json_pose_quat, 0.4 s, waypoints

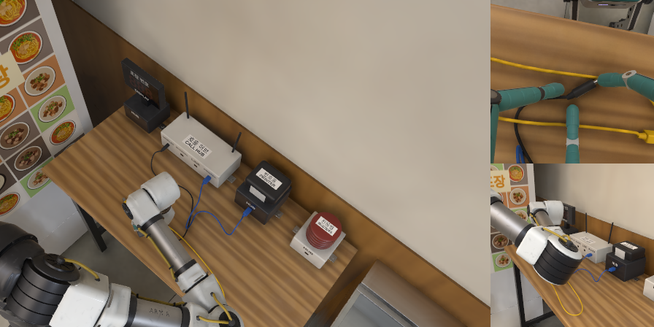R 356 -195 18, -6 9 -99, 50 87 4, 37, tips 0 -18 199, 35 20 199, -14 9 200. Base. Camera -18 -569 1335, 48 18 -86, 49 -86 10
{"arm": {"position": [0.356, -0.195, 0.018], "rotation": [0.042, -0.255, -0.965, -0.033], "gripper": 0.037, "thumb": [0.000, -0.018, 0.199], "index": [0.035, 0.020, 0.199], "middle": [-0.014, 0.009, 0.200]}, "base": [0.000, 0.000, 0.000]}

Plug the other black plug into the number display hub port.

{"arm": {"position": [0.362, -0.203, 0.015], "rotation": [0.036, -0.267, -0.963, -0.029], "thumb": [0.000, -0.017, 0.199], "middle": [-0.015, 0.009, 0.199]}}
